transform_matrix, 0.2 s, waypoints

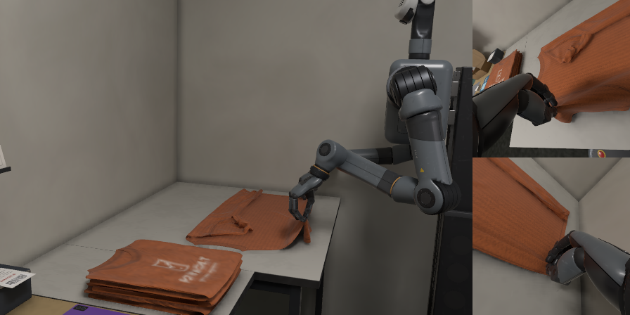R 440 -407 16, -2 -1 -100, 100 -3 -2, 0, tips 18 43 119, 25 59 123, 6 61 122, -14 60 121. L 353 129 99, -15 -6 -99, -90 -42 16, 0, tips 17 -42 122, 24 -57 124, 6 -56 124, -13 -53 121. Base. Camera 88 1565 550, 32 -93 -18, -94 -33 3
right matrix: 0.029 0.999 -0.021 0.440 0.999 -0.029 -0.012 -0.407 -0.013 -0.021 -1.000 0.016; gripper: 0.000; thumb: 0.018 0.043 0.119; index: 0.025 0.059 0.123; middle: 0.006 0.061 0.122; ring: -0.014 0.060 0.121
left matrix: 0.419 -0.896 -0.146 0.353 -0.908 -0.415 -0.059 0.129 -0.008 0.157 -0.988 0.099; gripper: 0.000; thumb: 0.017 -0.042 0.122; index: 0.024 -0.057 0.124; middle: 0.006 -0.056 0.124; ring: -0.013 -0.053 0.121
base: 0.000 0.000 0.000

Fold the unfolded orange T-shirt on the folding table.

right matrix: 0.030 0.999 -0.026 0.441 0.999 -0.030 -0.011 -0.408 -0.012 -0.026 -1.000 0.012; thumb: 0.019 0.050 0.117; index: 0.024 0.051 0.121; middle: 0.006 0.058 0.122; ring: -0.014 0.057 0.121
left matrix: 0.419 -0.896 -0.147 0.354 -0.908 -0.416 -0.058 0.129 -0.009 0.158 -0.987 0.099; thumb: 0.019 -0.052 0.118; index: 0.024 -0.051 0.121; middle: 0.006 -0.055 0.123
